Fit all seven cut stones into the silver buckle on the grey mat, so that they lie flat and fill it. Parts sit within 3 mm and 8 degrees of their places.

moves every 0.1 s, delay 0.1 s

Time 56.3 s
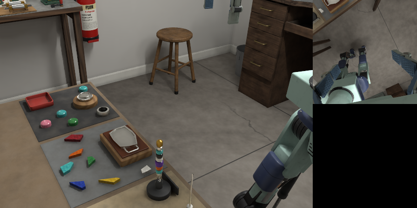C531 R545557462499600500473500596138e623467427

hold
B505499500
B516498500
B526497500
B526498500
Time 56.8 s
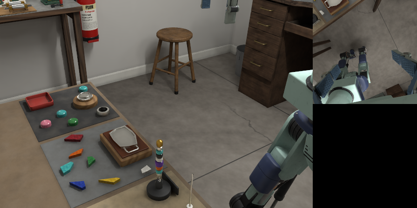C531 R541557462499600500473500596138e621467427

B514499500
hold
hold
hold
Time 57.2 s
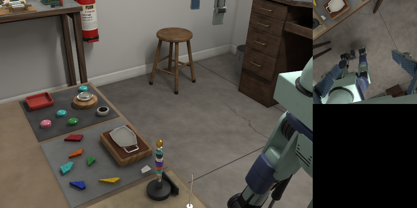C531 R536557461499600500473500596138e614467425

hold
hold
hold
hold
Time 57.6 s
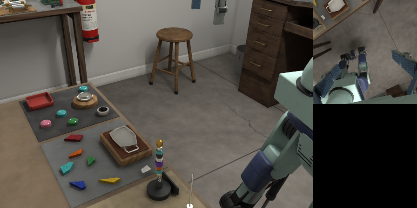C531 R536557461499600500473500596138e614467425

R494503496500499500500
R488506491500497500500
R476512482500495500500
R467517475500493500500
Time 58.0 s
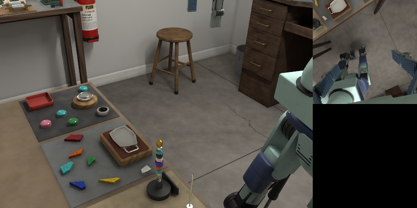C531 R531560457499600500469500595138e610467427

R460521470500491500500
R457523468500490500500
R456524467500490501500
R456525467500491501500
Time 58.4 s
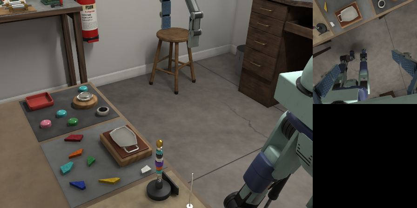C531 R512570443501600500456500590138e593469431

R457525467500491501500
R456526467500490501500
R455526467499490501500
R456525467499490501500
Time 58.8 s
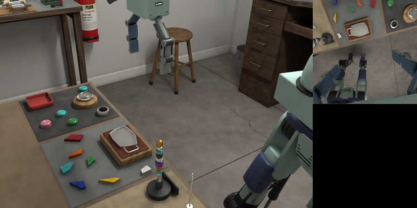C531 R493581428501600500444501583138e573475432

R457524467500490501500
R457524467500491501500
R459524470500491502500
R462522472500492502500
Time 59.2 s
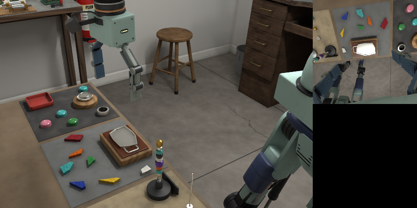C531 R475592414501600500433501574138e554487428

R472515480500494501500
R483509488500496501500
R492504495
hold
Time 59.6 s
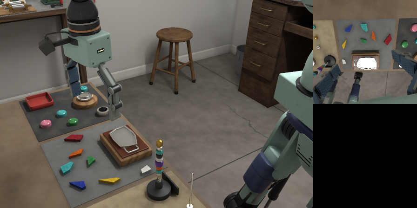C531 R467597408501600501428500570138e547494425

hold
hold
hold
R497505501500500500460
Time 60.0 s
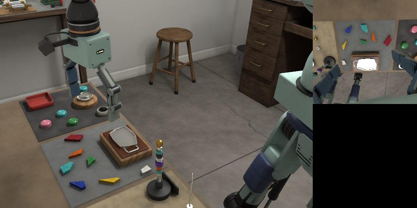C531 R467597408500600500428500570138e546494425

R494511501500500500460
R489521502499501500460
R485529503499501501460
R482535504500501501460
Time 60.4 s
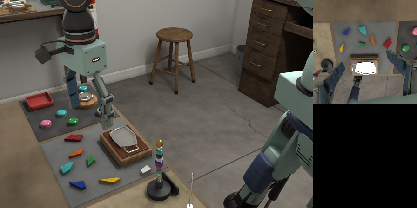C531 R462605409500600500429500570104e541500425

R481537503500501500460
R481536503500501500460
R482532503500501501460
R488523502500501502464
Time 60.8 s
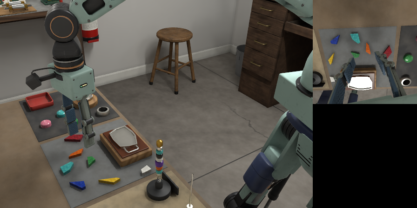C531 R455619410501600500430501571053e534511425

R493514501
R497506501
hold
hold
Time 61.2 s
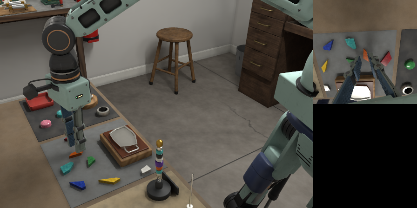C531 R452624410499600500430500572024e531516425

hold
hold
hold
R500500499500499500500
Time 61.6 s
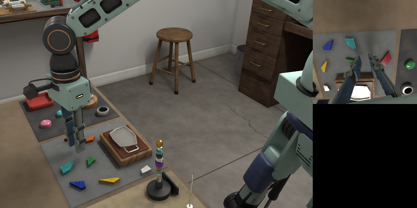C531 R452624411499600500430500572024e531516425

R500500498500497500500
R501501495500491500500
R502501491500482500504
R504501486500471500500
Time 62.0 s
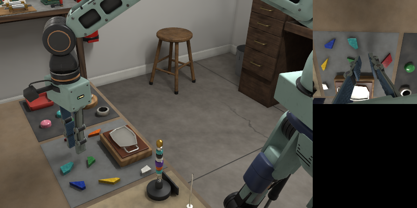C531 R453624408499600500420499561026e531516425

R505501481500462500500
R506501478500458500500
R506501477500456500500
R506501478500456500500
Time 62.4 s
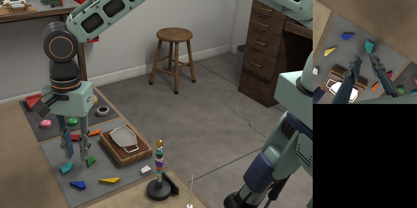C531 R455625399499600500400499504028e531517424

R506501478500455500500
R506501478500455500500
R506501478500456500500
R505501479500459500500
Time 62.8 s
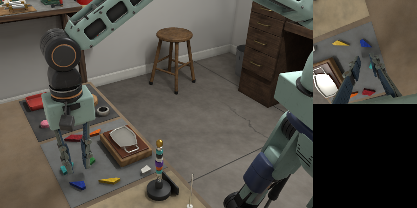C531 R458625390499600500419499441028e530518424

R505501481500463500500
R503500486500473500500
R502500492500483500500
R501500496500492500500
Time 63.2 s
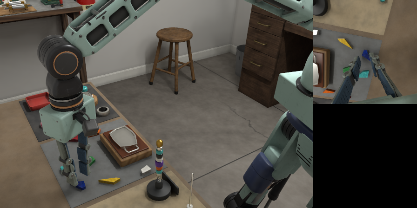C531 R459625384499600500451500413028e530519423

Re499502504
hold
hold
hold
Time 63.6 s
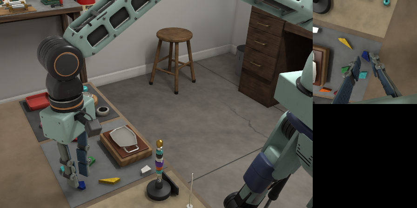C531 R459625383499600500453500412028e529520424

R500505500
R500510501
R500511501
R500508500
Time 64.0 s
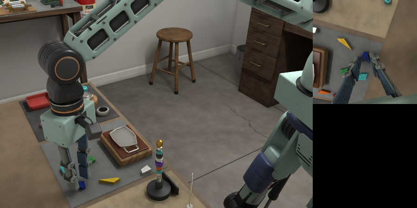C531 R459629384500600500452500412028e529522424

hold
hold
R500500500500499500487
R500500500
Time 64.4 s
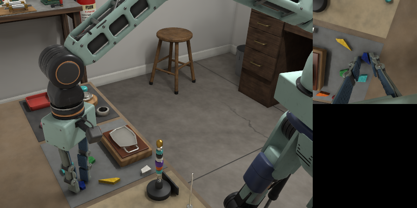C531 R459630384499600500453500412026e528522423

hold
hold
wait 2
R500497500500501500500
R501493502500503500500
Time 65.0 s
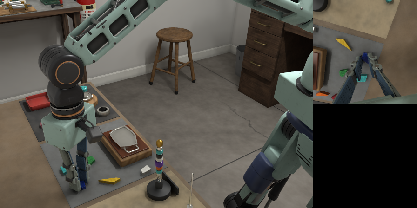C531 R459629384500600500453500412019e528522423

R506488507500509500500
R512485513500518500500
R519483521500529500500
R525484527499537499500
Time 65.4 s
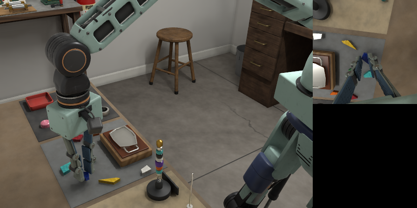C531 R464623389499600500431499428019e533512427

R528487530499541499500
R529492531500542499500
R529496531501543499500
R528498530500543499500
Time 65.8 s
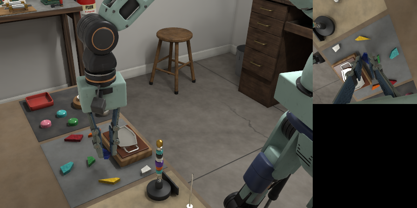C531 R477619402499600500401499483019e543498431

R527500529500541499500
R525501527500537499500
R518500519500526499500
R511500512500516499500
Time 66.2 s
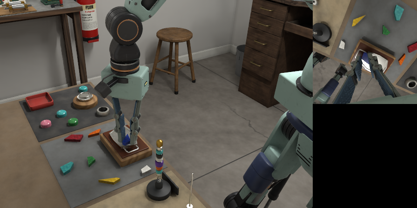C531 R487619413499600499406499535019e551491431

R504501506501508499500
hold
R500500500
hold
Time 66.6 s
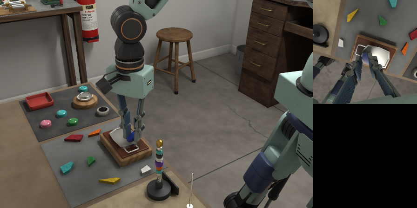C531 R488619415500600500409500542019e551490431

hold
hold
R499502500
R499504500500501500500
R499505500
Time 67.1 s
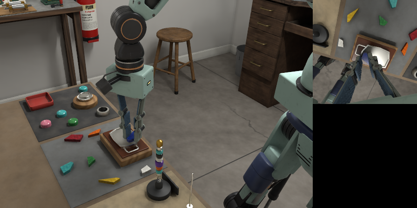C531 R488620415500600500409500542019e550491431

R500505499
R501504499
R502503499
hold
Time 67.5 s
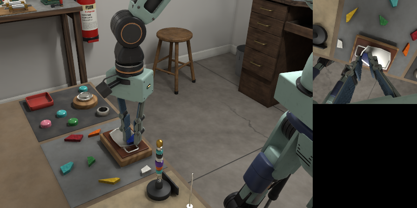C531 R488622415500600500410500543019e550491431

hold
hold
R500500500500500500514
R500500500500500500505
hold
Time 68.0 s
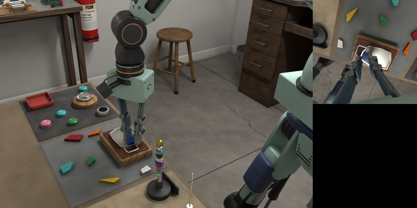C531 R488622415500600500410500543025e550491431

hold
hold
hold
hold
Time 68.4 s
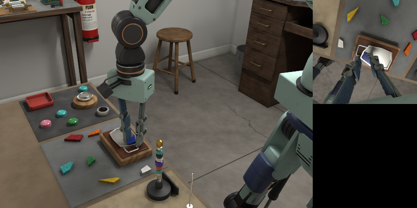C531 R489622414500600500409500543024e550491431

hold
R500495500
R499490498500502500500
R496487491500509500500
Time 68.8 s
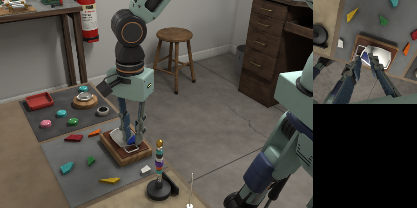C531 R488620414500600500410500543024e550491431

R493488482500517500500
R489493472500527500500
R485498464500535500500
R483504459500538500500
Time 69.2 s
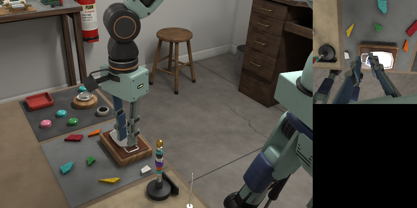C531 R484616403500600500433500574024e550491422

R483509459500538500500
R487516465500533500500
R490520474500526501500
R494517485500516501500
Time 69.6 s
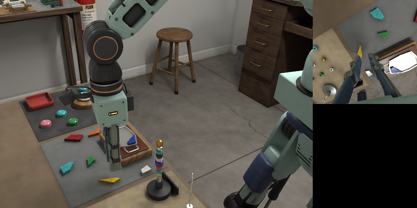C531 R478622388500600500476500597024e544499409

R497511493500507501500
R499505499
hold
R500500500
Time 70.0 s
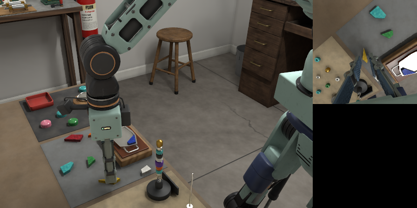C531 R477626386500600500482500598024e543501407

hold
hold
R500505499
R500509499
R499509499
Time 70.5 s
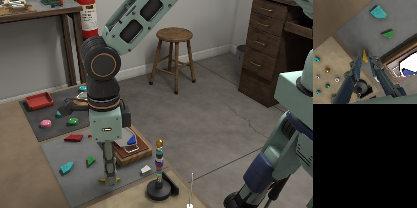C531 R477628386499600500482500598024e542502407

R500506500
R500504500
hold
R500500500
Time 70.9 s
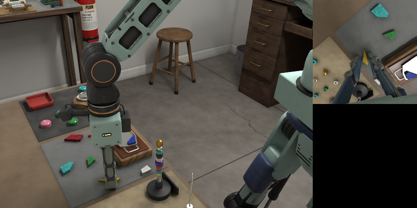C531 R477629386499600500482500598024e542504407

R500499500500500500487
hold
R500500500
hold
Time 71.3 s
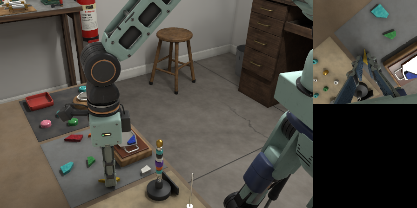C531 R477629386499600500482500598014e542503407

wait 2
R500494500
R501487502499498500500
R503476510498489499500
R505471519497480498500
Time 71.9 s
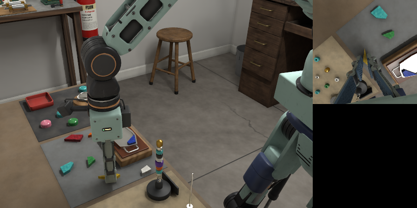C531 R477624387500600499474501597014e544500410

R507474530495468497500
R509482539493458495500
R509491543493454493500
R509497543494452493500
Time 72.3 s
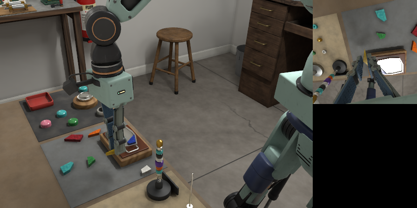C531 R480615400506600493433510574014e546495422

R509503540495454492500
R508506535497458492500
R505508526499469494500
R503507515500481497500
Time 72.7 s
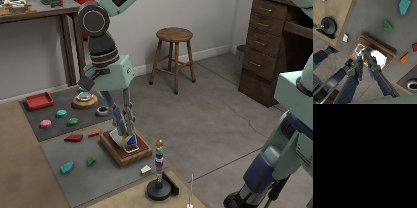C531 R484617417522598496404522517014e542501436

R502504507500490499500
R501501502
hold
hold
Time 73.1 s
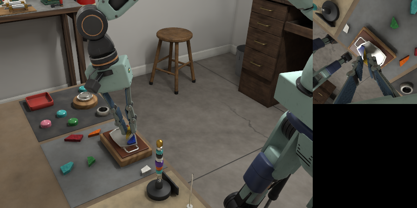C531 R485618420524597498403524505014e540503438

hold
R500502500500501500500
R500504500
R500506500500501500500
R500507500
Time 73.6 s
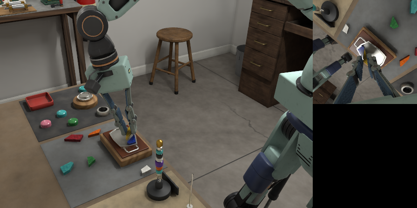C531 R485619420524597498403524506014e540504438

R501505500
R502503500
hold
hold
